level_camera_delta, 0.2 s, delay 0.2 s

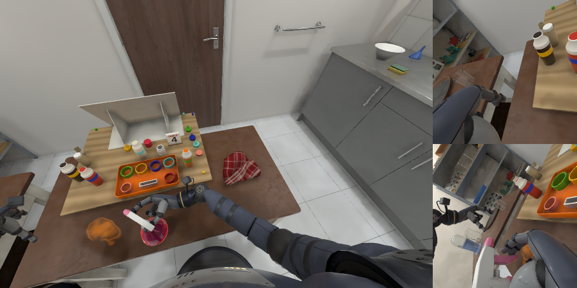R -254 568 136, -57 -6 -82, -82 18 55, 67, tips 16 7 124, 23 86 126, 6 91 126, -10 42 58, -22 41 53. L -604 552 117, 0 100 0, 81 0 -59, 96, tips 15 12 123, 24 -104 125, 6 -106 125, -10 -40 66, -22 -39 59. Base. Camera 702, 0 77 64, 100 0 0

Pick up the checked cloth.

R500501501501498499514t499492500i500509499m499504500r500498505l501498506 L500500500t500500500i500498499m500500500r500500500l500500500 B500500500
